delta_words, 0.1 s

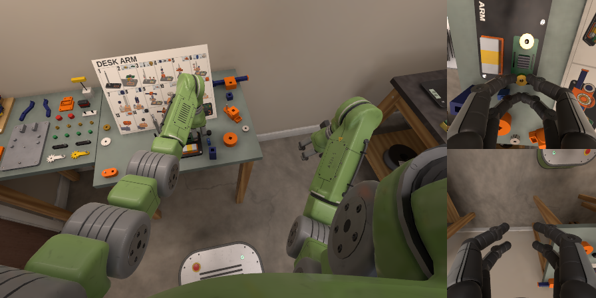R 307 653 359, -3 98 18, -98 1 -18, 39, tips 19 -28 147, 18 28 147, -18 27 147, -18 -27 147. L -102 743 495, 0 100 0, -28 0 96, 12, tips 19 14 145, 18 -14 146, -18 -4 145, -18 5 145. Base. Camera 784, 0 87 49, 100 0 0

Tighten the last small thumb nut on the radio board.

R right 0 open 1t500500500i500500500m500500499r500500500 L right 3 near 2 cw 6 close 12t499470483i500543471m500539469r500462469 B500500500
